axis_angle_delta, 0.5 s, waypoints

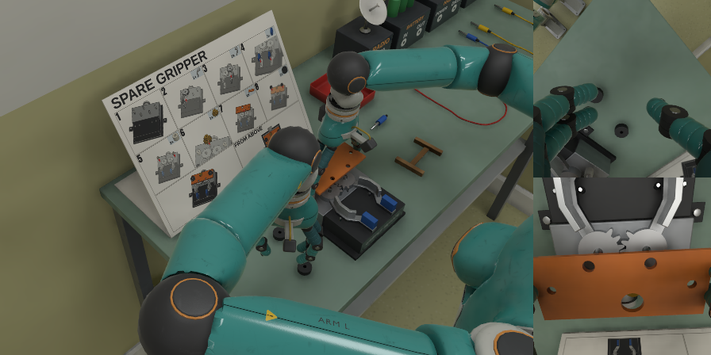R 500 -75 93, -1 0 -100, 0 100 0, 126, tips 0 -80 143, 12 77 144, -12 77 144. L 411 161 138, 0 0 -100, 74 67 0, 42, tips 0 30 145, 12 -29 147, -12 -29 146. Base. Camera 79 566 915, 45 -48 -75, -71 -71 3

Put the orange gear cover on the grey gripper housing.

right position: 0.0 0.2 -0.9; rotation: 0.81 -0.49 0.33 0.4; gripper: 12.5; thumb: 0.0 2.2 0.7; index: 0.0 -1.8 0.6; middle: 0.0 -1.7 0.6
left position: 0.0 0.0 0.0; rotation: 0.08 -0.17 0.98 0.1; gripper: 4.2; thumb: 0.0 0.0 0.0; index: 0.0 0.0 0.0; middle: 0.0 0.0 0.0
base: 0.0 0.0 0.0
